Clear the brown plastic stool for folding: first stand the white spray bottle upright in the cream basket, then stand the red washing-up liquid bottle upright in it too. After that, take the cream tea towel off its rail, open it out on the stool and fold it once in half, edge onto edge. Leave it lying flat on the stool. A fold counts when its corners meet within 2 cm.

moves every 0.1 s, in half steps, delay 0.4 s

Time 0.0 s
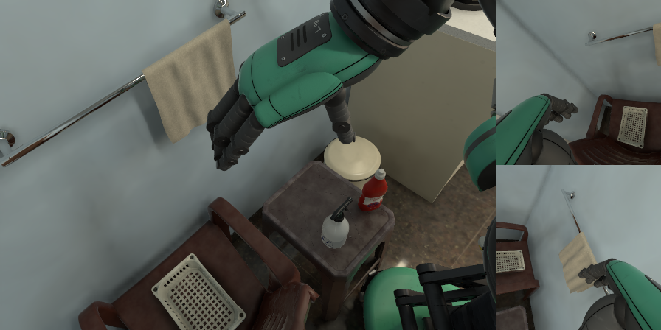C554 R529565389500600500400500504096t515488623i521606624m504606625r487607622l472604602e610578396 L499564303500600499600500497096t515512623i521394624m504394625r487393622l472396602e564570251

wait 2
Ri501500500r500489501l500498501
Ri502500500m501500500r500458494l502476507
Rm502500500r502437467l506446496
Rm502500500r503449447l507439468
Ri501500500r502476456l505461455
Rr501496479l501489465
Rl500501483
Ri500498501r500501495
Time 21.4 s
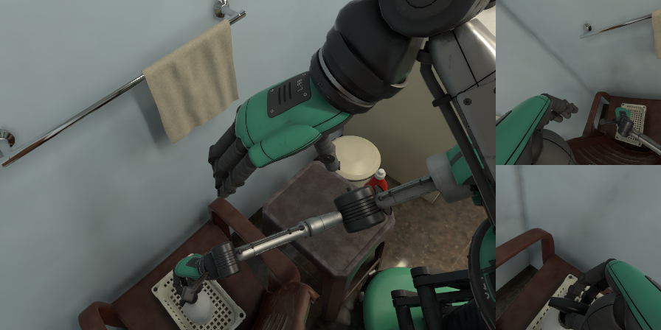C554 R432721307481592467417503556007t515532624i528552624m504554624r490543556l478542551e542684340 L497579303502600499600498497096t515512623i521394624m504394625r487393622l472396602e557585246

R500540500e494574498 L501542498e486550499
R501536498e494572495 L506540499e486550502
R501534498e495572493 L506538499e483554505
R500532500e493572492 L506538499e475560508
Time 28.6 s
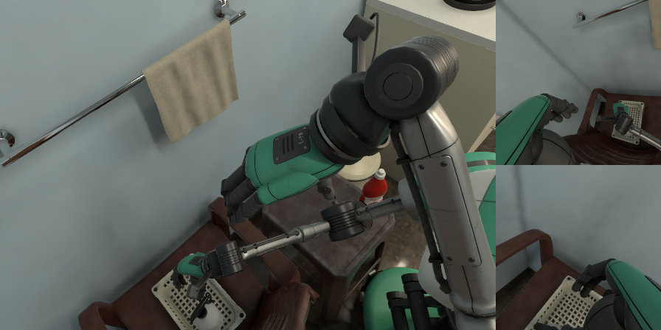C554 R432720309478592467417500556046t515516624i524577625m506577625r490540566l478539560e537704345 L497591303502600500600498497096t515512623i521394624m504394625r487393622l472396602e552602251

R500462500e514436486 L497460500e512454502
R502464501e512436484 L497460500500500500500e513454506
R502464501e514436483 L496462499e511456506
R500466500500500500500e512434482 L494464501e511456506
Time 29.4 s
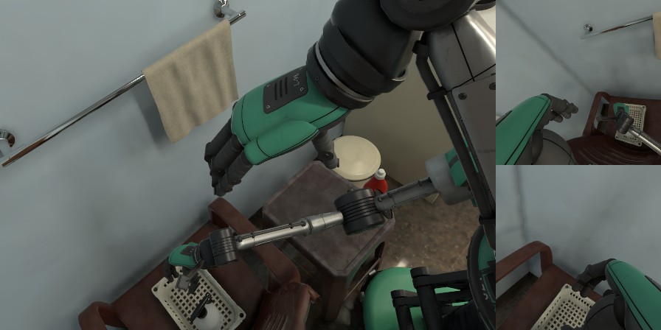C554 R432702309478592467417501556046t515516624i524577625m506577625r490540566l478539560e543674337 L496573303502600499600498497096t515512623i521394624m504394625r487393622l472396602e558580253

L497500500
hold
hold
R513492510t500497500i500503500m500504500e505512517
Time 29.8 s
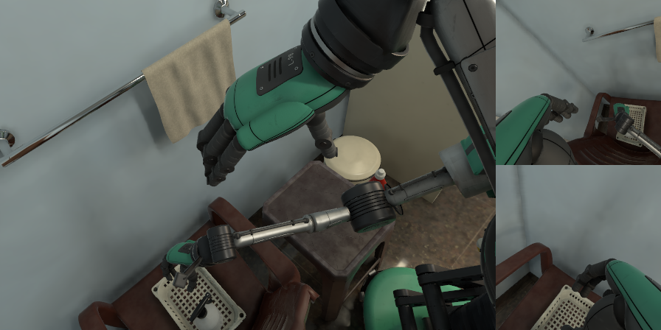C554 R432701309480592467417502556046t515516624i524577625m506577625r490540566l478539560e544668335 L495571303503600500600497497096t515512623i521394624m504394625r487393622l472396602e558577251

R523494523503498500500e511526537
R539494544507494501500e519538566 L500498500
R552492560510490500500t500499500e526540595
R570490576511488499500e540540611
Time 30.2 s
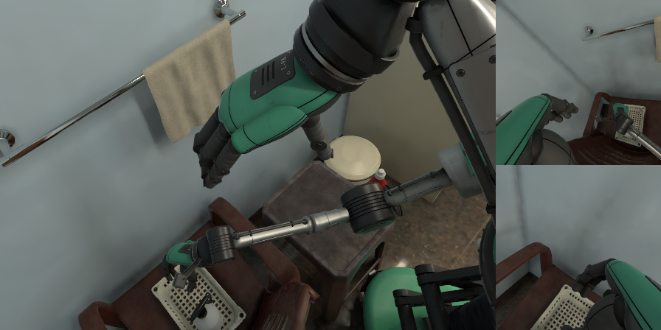C554 R432701309479592467417501556046t515516624i524577625m506577625r490540566l478539560e545669336 L495571303503600500600497497096t515512623i521394624m504394625r487393622l472396602e558577251

R584490587512486497500e552540608
R590488592514484498500
R590488592514484498500
R594492590514482498500
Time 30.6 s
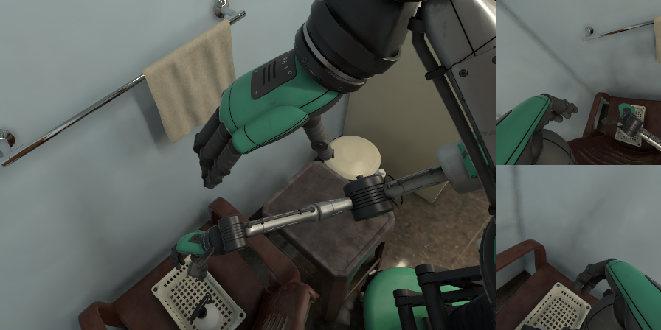C554 R441700319480594471415498552052t515513624i524580625m506581625r490540566l478539560e551677353 L495571303503600500600497497096t515512623i521394624m504394625r487393622l472396602e558577251

R597492590514482498500
R601494588511482499500
R602496587511482499500
R604498585511480499500e606474595
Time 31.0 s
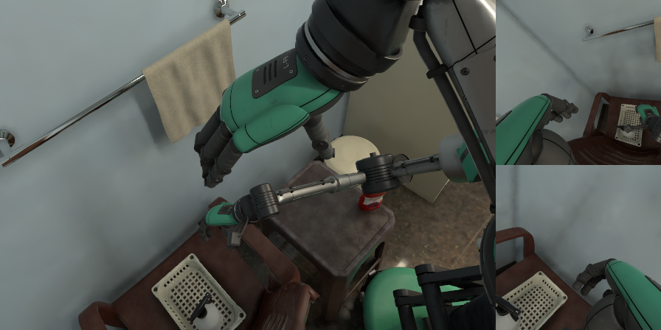C554 R457698335483596478411494544052t515513624i524580625m506581625r490540566l478539560e561683368 L495571303503600500600497497096t515512623i521394624m504394625r487393622l472396602e558577251

R604498585512480497500
R604498585510480497500
R605496583510480497500e627452555
R606496579511480499500e631486512
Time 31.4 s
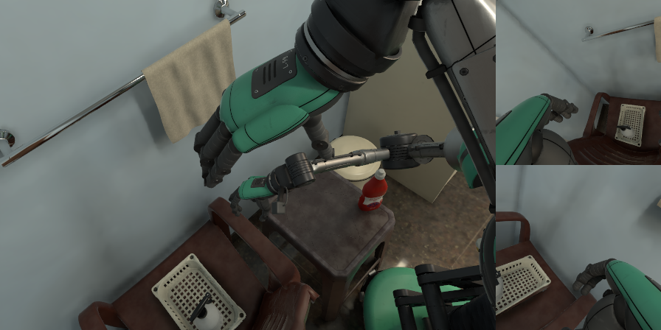C554 R481698355485598485405490530052t515513624i524580625m506581625r490540566l478539560e587683391 L495571303503600500600497497096t515512623i521394624m504394625r487393622l472396602e558577251

R607500575511482499500e632504482
R610504570508482499500e633506465
R611506563508482499500
R614510555507482498500
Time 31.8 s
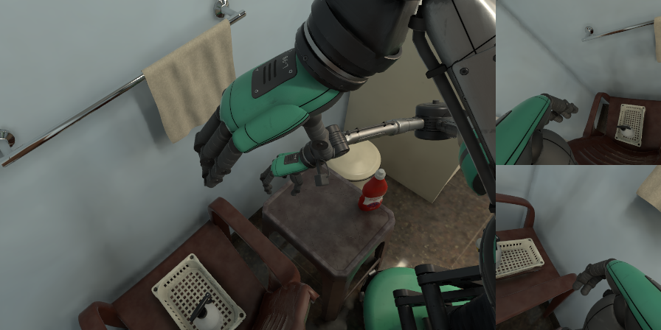C554 R503697372488599491402489516052t515513624i524580625m506581625r490540566l478539560e613676401 L495571303503600500600497497096t515512623i521394624m504394625r487393622l472396602e558577251

R617510549506482499500
R619512546506482499500
R616512544506484499500
R611516537504484498500
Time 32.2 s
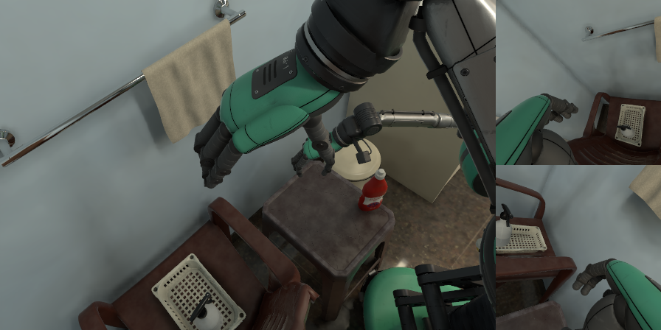C554 R526699384489599495401489502052t515513624i524580625m506581625r490540566l478539560e640676391 L495571303503600500600497497096t515512623i521394624m504394625r487393622l472396602e558577251

R604520529503486500500
R595526519501488498500
R585530509501490498500
R568530501501492498500
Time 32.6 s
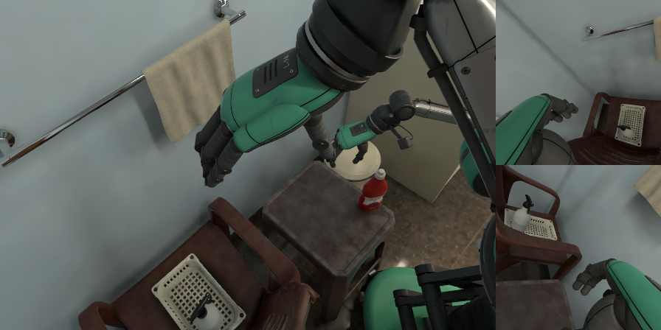C554 R550701392489599497401489489052t515513624i524580625m506581625r490540566l478539560e660672375 L495571303503600500600497497096t515512623i521394624m504394625r487393622l472396602e558577251

R554526497
R537518496500498500500
R524512496498498499500
R512506497
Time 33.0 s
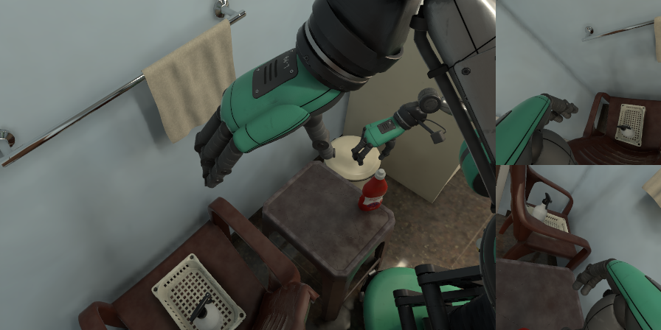C554 R569707395489599498403489481052t515513624i524580625m506581625r490540566l478539560e669667359 L495571303503600500600497497096t515512623i521394624m504394625r487393622l472396602e558577251

hold
hold
hold
R499510502
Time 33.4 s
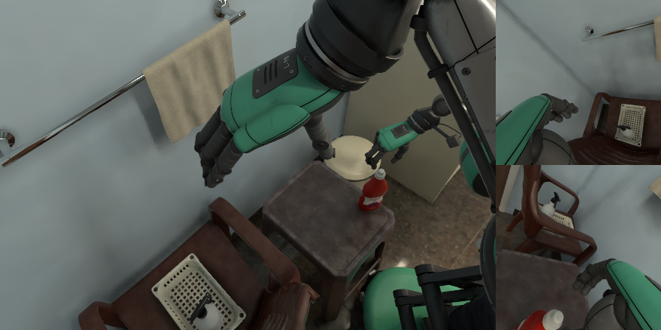C554 R576710393490599497403489479052t515513624i524580625m506581625r490540566l478539560e671666354 L495571303503600500600497497096t515512623i521394624m504394625r487393622l472396602e558577251

R499522502
R500538500
R500546500
R500548500
R500544500
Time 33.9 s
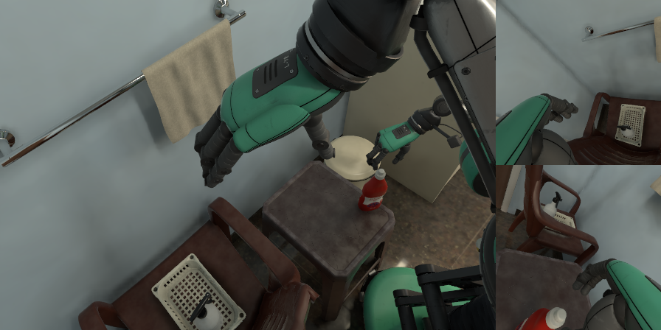C554 R576711393490599497403490479052t515513624i524580625m506581625r490540566l478539560e671666354 L495571303503600500600497497096t515512623i521394624m504394625r487393622l472396602e558577251

R500534500
R500522500
R500510500
hold
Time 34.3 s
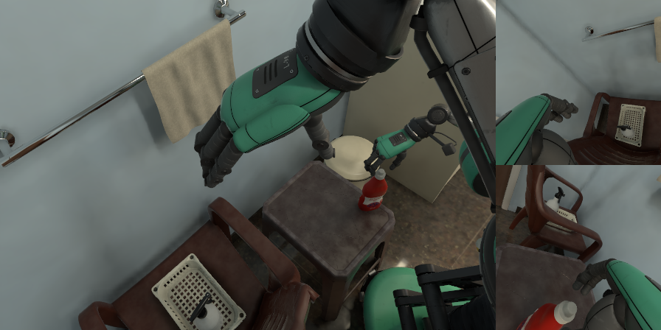C554 R576721394490599497403490479052t515513624i524580625m506581625r490540566l478539560e669669353 L495571303503600500600497497096t515512623i521394624m504394625r487393622l472396602e558577251

hold
Rt500503500i500498500m500498500
Rt500505500i500496500m500496500
Rt500505500i500496500m500496500
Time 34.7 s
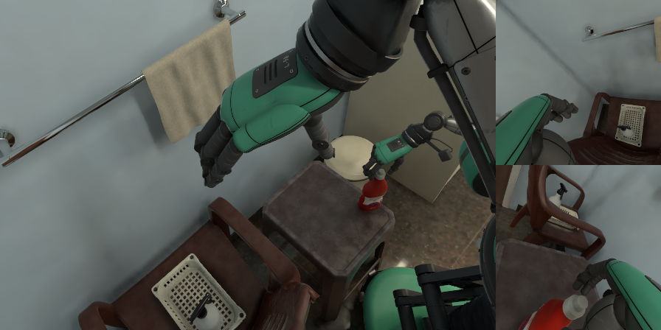C554 R576726394490599497403490479052t515513624i524580625m506581625r490540566l478539560e669670352 L495571303503600500600497497096t515512623i521394624m504394625r487393622l472396602e558577251

Rt500505500i500495500m500496500
Rt500504500i500496500m500496500
Rt500504500i500496500m500496500
Rt500504500i500496500m500496500
Rt500504500m500496500
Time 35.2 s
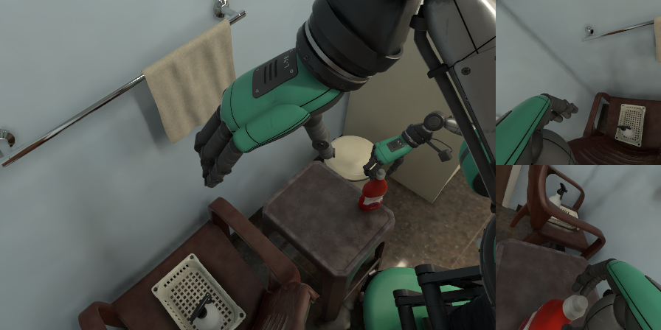C554 R576725394490599497403490479044t515518624i524576625m506577625r490540566l478539560e669670352 L495571303503600500600497497096t515512623i521394624m504394625r487393622l472396602e558577251

Rt500504500i500496500m500496500
Rt500504500i500497500m500496500
Rt500504500i500496500m500496500
Rt500505500i500497501m500496501
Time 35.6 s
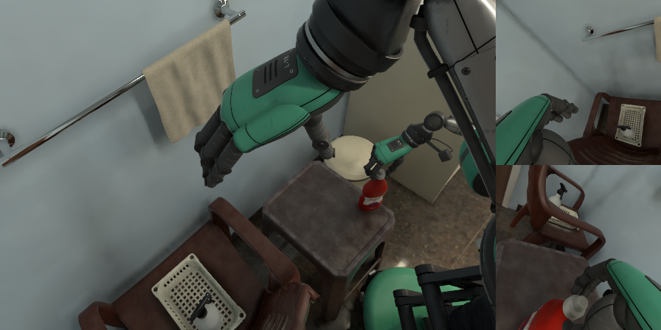C554 R576725394490599497403490479034t515522624i524571625m506572625r490540566l478539560e669670352 L495571303503600500600497497096t515512623i521394624m504394625r487393622l472396602e558577251

R500500500t500499500i500501501m500496501
Ri500501500m500498500
Rt501516496i499492498m500494497r500500499l501500499
Rt502528491i498486496m500489495r500500497l501500497
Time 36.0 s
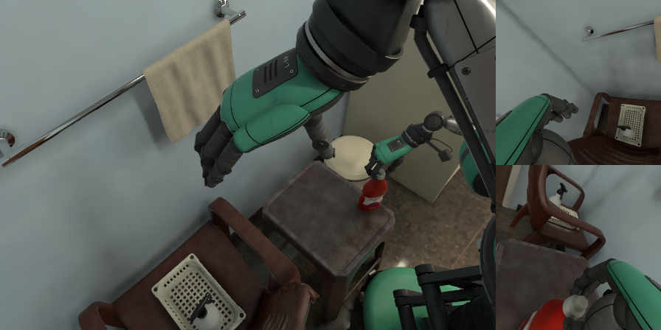C554 R576725394490599497403490479027t515526625i524567625m506567625r490540566l478539560e669670352 L495571303503600500600497497096t515512623i521394624m504394625r487393622l472396602e558577251

Rt501520494i499490497m500492496
Rt502522493i499489497m499490496r500500497
Rt503525491i498487496m499488495r500500497l501500498
Rt503527491i498486496l501500498
Rr500500497l500500498
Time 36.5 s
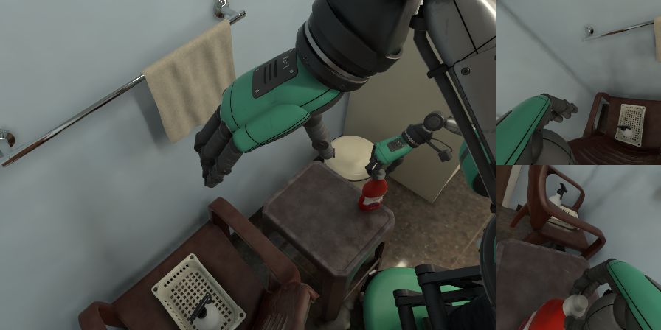C554 R576726394490599497403490479023t515528624i524566625m506565625r490540564l479539558e669670353 L495571303503600500600497497096t515512623i521394624m504394625r487393622l472396602e558577251

R500498500t503528490m500487495r500500497l500500498
R498492499t503528489i498485495m500487494l500500498
R494484498t504529489r500501497l500501498
R484470498t504531487i497484494m499486493l500501498
R476462498t504534485i497482493m499484492
R476462498t505537483i497481493m499483492r500501499l500501499
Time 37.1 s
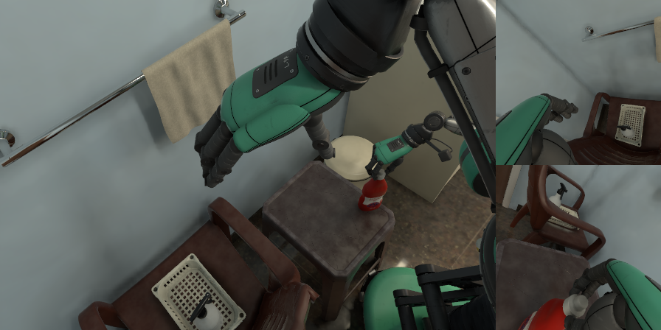C554 R576725394490599497403490479022t515528624i524566625m506565625r490540559l479539554e669670353 L495571303503600500600497497096t515512623i521394624m504394625r487393622l472396602e558577251

R480470497i497480493m500483492
R490482497r500502499l500501499
hold
hold
